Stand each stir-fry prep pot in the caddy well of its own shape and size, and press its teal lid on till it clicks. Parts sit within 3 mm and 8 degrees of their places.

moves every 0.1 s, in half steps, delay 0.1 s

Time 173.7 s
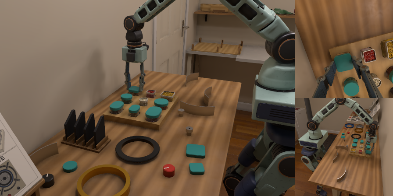C524 R488608522500600500594500465050e553492483

R498490500
hold
hold
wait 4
R500506500
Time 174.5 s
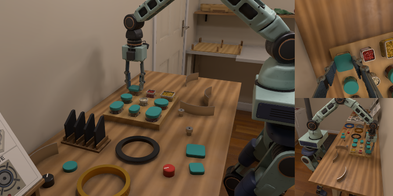C524 R488607522500600500594500465050e553492483

R500510500
R500510500
hold
hold
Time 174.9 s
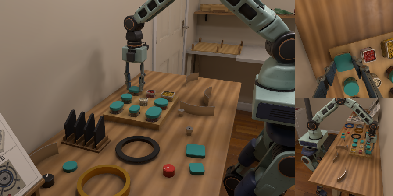C524 R488608522500600500594500465050e553492483

R500502500500500500522
hold
hold
hold
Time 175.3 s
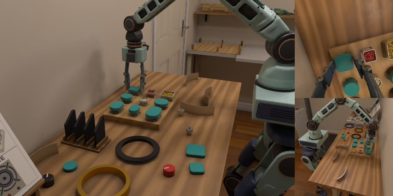C524 R487608522500600500594500465064e553493483

hold
hold
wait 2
R500480498
R499460494
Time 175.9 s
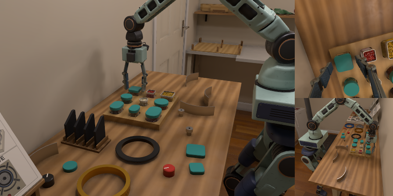C524 R487607522500600500594500465072e553492483

R509458479
R523470459500498500500
R534482435
R542490422500496498500
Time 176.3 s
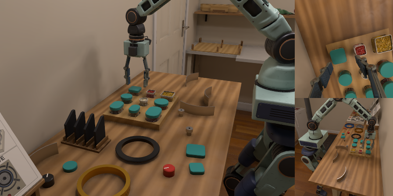C524 R491600516499600500594501465072e557487480

R546500417500496498500
R544504420500496500500
R542504418498496498500
R540502416498496498500
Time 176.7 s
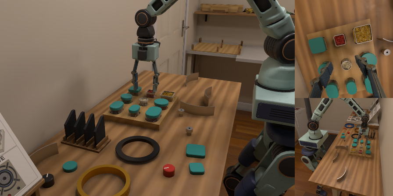C524 R501600498499600501595501468072e566478471

R540504416500494498500
R542504420
R542502418500496500500
R544500416498496500500
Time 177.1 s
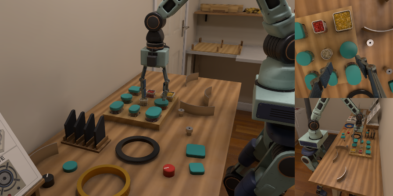C524 R510601480500600501596500471072e574473464

R544498416498496498500
R542498418500496498500
R538500420500494498500
R538502422
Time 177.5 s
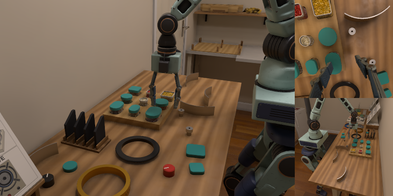C524 R520600459500600501597500475072e583469457

R539504424498496500500
R540506422498496500500
R542504418500496498500
R542500416500496498500
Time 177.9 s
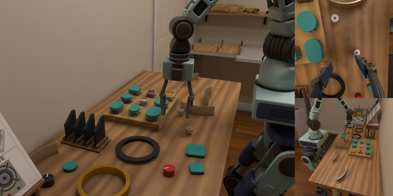C524 R529601442500600500598500478072e589467453

R540500418500496500500
R540504420498494500500
R539512426
R534520435500496498500
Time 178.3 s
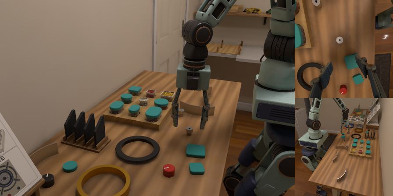C524 R536602426499600500598501481072e592467449

R521538457
R508552481
R501548496
R500532500
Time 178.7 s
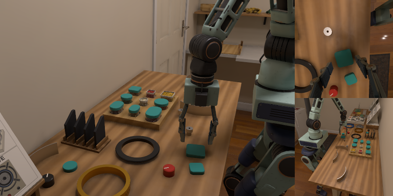C524 R540612418500600501598500482072e588471441

R502518502
R500506500
hold
hold
R500502500
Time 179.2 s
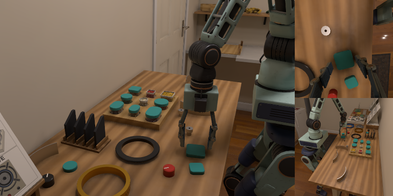C524 R540614419500600500598500482072e587472440

R500506502
R500514502
R500518500
R500518500
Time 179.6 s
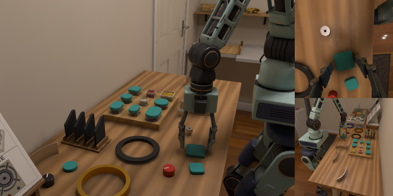C524 R540617419500600500598500482072e585473439

R502514500
R502510502
R500506502
R500504500
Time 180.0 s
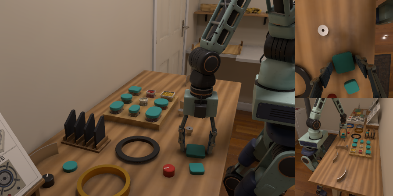C524 R541619419500600500598500482072e584474438

hold
R500500500
hold
R500500500500500502460
R500500500500500502460
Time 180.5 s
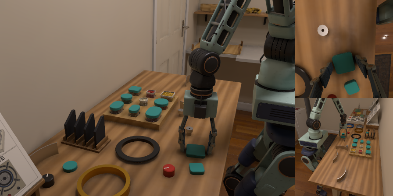C524 R541619419500600500598500482072e583474438

R500500500500500500460
R500500500500500500460
R500500500500500500490
R500500500500500500490
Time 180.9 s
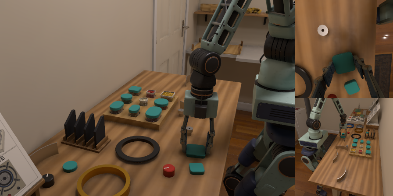C524 R541619419499600500598501482059e584474438

R500500500500500500490
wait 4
R500480502
R502456504
R504432503
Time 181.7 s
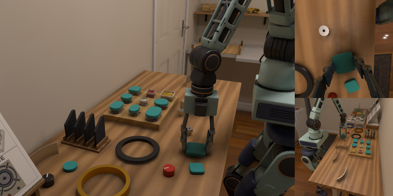C524 R541615419499600500598501482059e587472440

R503422506
R497432525500502498500
R494456545500504498500
R486478566
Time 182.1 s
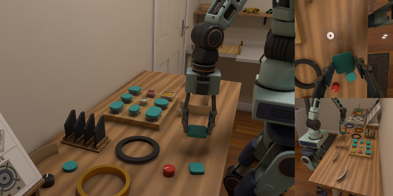C524 R541601423499600499598500482059e595467447

R482490579502504500500
R481496587502506500500
R484498595500506500500
R482500595500506500500
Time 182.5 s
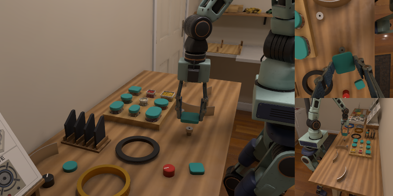C524 R537599441500600500598500478059e596464454

R480502593502506500500
R480500591502506500500
R478496592502506500500
R479496589502506500500
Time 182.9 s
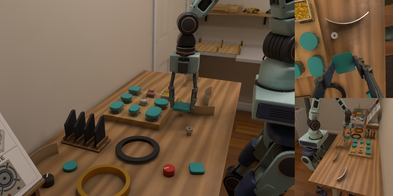C524 R532599464500600499596500473059e593464461

R481498589
R484498591502506502500
R484496593500506502500
R486496595500506500500
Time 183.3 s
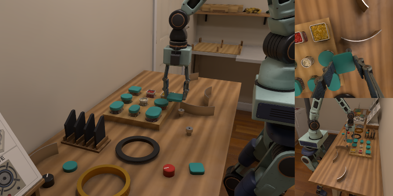C524 R529598481500600500595500470059e589465465

R486496597502506500500
R484496593502506500500
R485500585
R488516564502504500500
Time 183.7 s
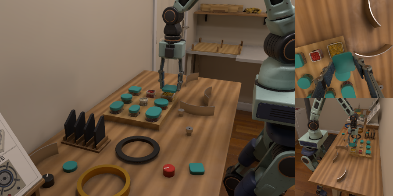C524 R526598502500600499594500466059e584467471

R495532537
R498538516
R501534504500500502500
R502518498
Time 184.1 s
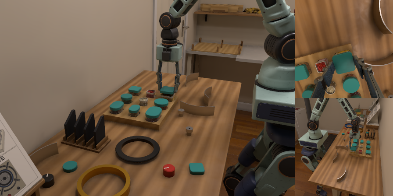C524 R525605509500600500593500464059e576472475

hold
R500500500
hold
hold
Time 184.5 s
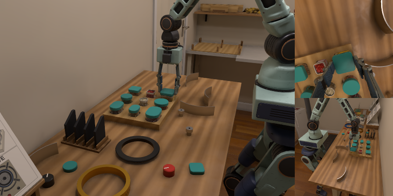C524 R525606509500600500593500464059e575472475

R500502500
R500504500
R500504500
R500504500
hold
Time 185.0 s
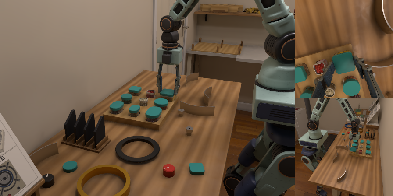C524 R525607509500600500593500464059e575472475

R502504498
R500504500
R500506500
R500506500
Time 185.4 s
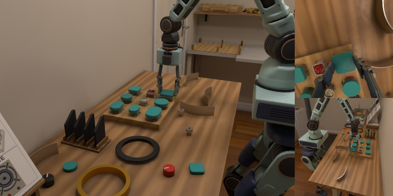C524 R525607509500600500593500464059e574473475

R500506500
R500500500
hold
hold
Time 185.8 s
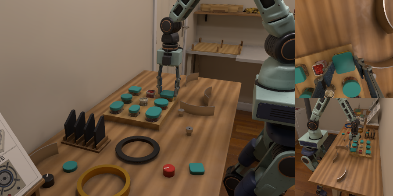C524 R525608509500600500593500464059e574473475

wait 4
R500506500
R500512500
R500516500
R500516500
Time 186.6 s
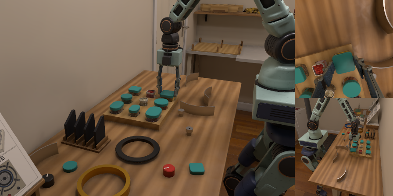C524 R525608509500600500593500464059e574473475

R500516500
hold
R500518500
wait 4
R500500502
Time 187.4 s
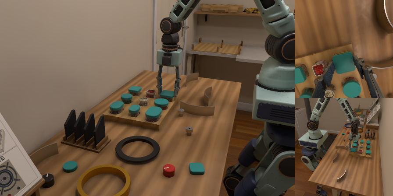C524 R525608509500600500593500464059e574473475

R502496502
R502492500
R502486500
R500490500
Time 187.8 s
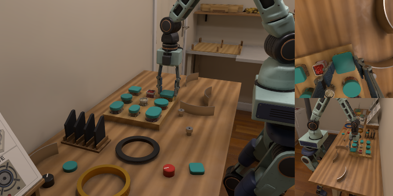C524 R525607509500600500593500464059e575472475

hold
hold
hold
hold
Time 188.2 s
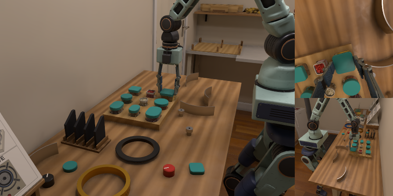C524 R525606509500600500593500464059e575472475

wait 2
R500508500
R500516500
R500512502
hold
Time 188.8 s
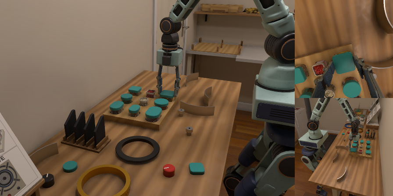C524 R525608509500600500593500464059e574473475

hold
R500502500502500500515
R500502500502500500508
hold
hold
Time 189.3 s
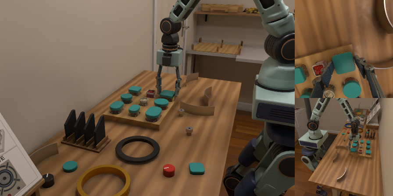C524 R525608509500600501593500464067e574473475

hold
hold
R502482498
R503462494
R505458475500496500500
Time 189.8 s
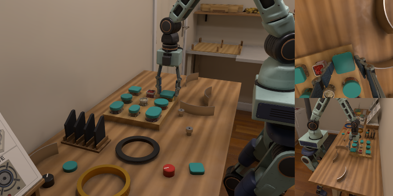C524 R525607509500600501593500464067e575472475

R506470453
R507484432500494498500
R507494416500492498500
R509500410498492500500
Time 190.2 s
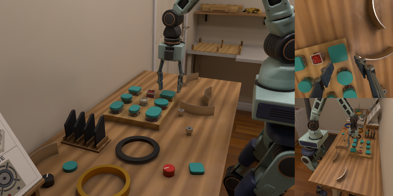C524 R526600497500600501595500468067e584467469

R509502414498492500500
R511502414500492500500
R509502414500492500500
R509498414498492500500
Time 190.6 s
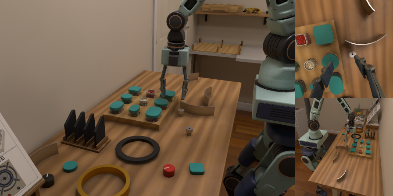C524 R528600478500600501597501474067e588466463

R511496412498490498500
R511496412500490498500
R511498414500492500500
R513502414498492500500
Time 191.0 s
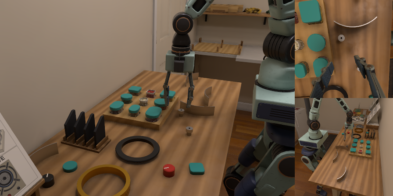C524 R531600459500600501598500481067e591465458

R513502414498492500500
R511502414498492500500
R509500412498492500500
R507500412498492500500
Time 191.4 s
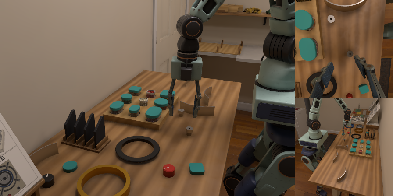C524 R533600439500600500599500487067e592466453

R507500412500492500500
R509500410500492500500
R509500410498492500500
R509504410498490498500
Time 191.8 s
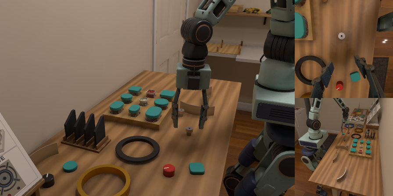C524 R535600420500600501600500493067e592468445

R507508412498490500500
R505514417498492500500
R507520427498494500500
R504536453500496500500
